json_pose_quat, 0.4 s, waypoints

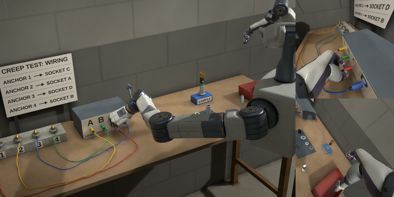R 368 -460 359, 0 0 -100, 100 0 0, 96, tips 15 -12 123, 21 106 124, 4 106 125, -13 107 122, -28 104 102. L 787 190 55, 46 -21 -87, -41 -91 0, 1, tips 15 -36 124, 16 -60 124, 7 -44 66, -10 -41 58, -21 -41 53. Base. Camera -396 1374 1022, 57 -69 -45, -79 -62 -4
{"right": {"position": [0.368, -0.460, 0.359], "rotation": [0.000, -0.707, -0.707, 0.000], "gripper": 0.096, "thumb": [0.015, -0.012, 0.123], "index": [0.021, 0.106, 0.124], "middle": [0.004, 0.106, 0.125], "ring": [-0.013, 0.107, 0.122], "little": [-0.028, 0.104, 0.102]}, "left": {"position": [0.787, 0.190, 0.055], "rotation": [0.055, 0.944, -0.204, 0.254], "gripper": 0.001, "thumb": [0.015, -0.036, 0.124], "index": [0.016, -0.060, 0.124], "middle": [0.007, -0.044, 0.066], "ring": [-0.010, -0.041, 0.058], "little": [-0.021, -0.041, 0.053]}, "base": [0.000, 0.000, 0.000]}

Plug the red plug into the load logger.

{"right": {"position": [0.368, -0.459, 0.359]}, "left": {"position": [0.794, 0.185, 0.057], "gripper": 0.000, "thumb": [0.020, -0.071, 0.106], "index": [0.023, -0.028, 0.107], "middle": [0.007, -0.045, 0.063], "ring": [-0.010, -0.042, 0.056], "little": [-0.021, -0.042, 0.051]}}
